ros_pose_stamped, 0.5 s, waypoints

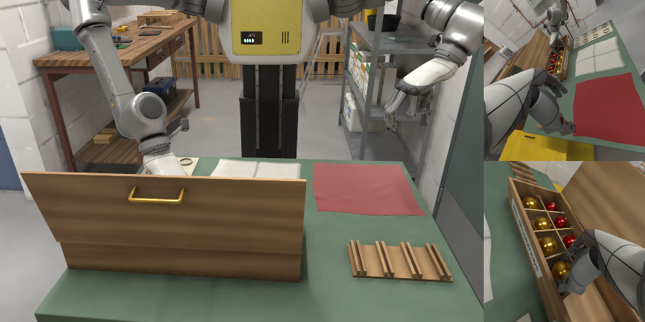R 697 -152 54, -3 -3 -100, 79 61 -4, 33, tips 13 16 134, 16 82 136, 7 49 68, -11 47 61. L 503 347 201, 0 0 -100, -46 89 -1, 68, tips 12 -9 134, 26 -93 136, 7 -93 135, -11 -44 71. Base. Camera 1345 71 539, -88 -12 -47, -11 99 -3
right_pose: {position: {x: 0.6973, y: -0.1515, z: 0.0539}, orientation: {x: -0.439, y: -0.898, z: 0.019, w: 0.008}}
right_gripper: {position: 0.0329}
right_thumb: {thumb_x: 0.0130, thumb_y: 0.0161, thumb_z: 0.1336}
right_index: {index_x: 0.0162, index_y: 0.0818, index_z: 0.1356}
right_middle: {middle_x: 0.0070, middle_y: 0.0487, middle_z: 0.0676}
right_ring: {ring_x: -0.0108, ring_y: 0.0468, ring_z: 0.0606}
left_pose: {position: {x: 0.5033, y: 0.3471, z: 0.2009}, orientation: {x: -0.237, y: 0.971, z: -0.003, w: 0.001}}
left_gripper: {position: 0.0682}
left_thumb: {thumb_x: 0.0117, thumb_y: -0.0088, thumb_z: 0.1343}
left_index: {index_x: 0.0257, index_y: -0.0931, index_z: 0.1355}
left_middle: {middle_x: 0.0071, middle_y: -0.0934, middle_z: 0.1354}
left_ring: {ring_x: -0.0108, ring_y: -0.0438, ring_z: 0.0713}
base: {forward: 0.0000, left: 0.0000, turn_left: 0.000}

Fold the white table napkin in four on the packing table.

right_pose: {position: {x: 0.6779, y: -0.1526, z: 0.1350}, orientation: {x: -0.439, y: -0.898, z: 0.018, w: 0.008}}
right_gripper: {position: 0.0288}
right_thumb: {thumb_x: 0.0132, thumb_y: 0.0197, thumb_z: 0.1338}
right_index: {index_x: 0.0162, index_y: 0.0821, index_z: 0.1354}
right_middle: {middle_x: 0.0071, middle_y: 0.0474, middle_z: 0.0802}
right_ring: {ring_x: -0.0107, ring_y: 0.0438, ring_z: 0.0716}
left_pose: {position: {x: 0.5029, y: 0.3469, z: 0.2012}, orientation: {x: -0.237, y: 0.971, z: -0.002, w: 0.001}}
left_gripper: {position: 0.0683}
left_thumb: {thumb_x: 0.0118, thumb_y: -0.0092, thumb_z: 0.1343}
left_index: {index_x: 0.0257, index_y: -0.0927, index_z: 0.1355}
left_middle: {middle_x: 0.0070, middle_y: -0.0929, middle_z: 0.1354}
left_ring: {ring_x: -0.0108, ring_y: -0.0438, ring_z: 0.0714}
base: {forward: 0.0001, left: 0.0001, turn_left: 0.000}
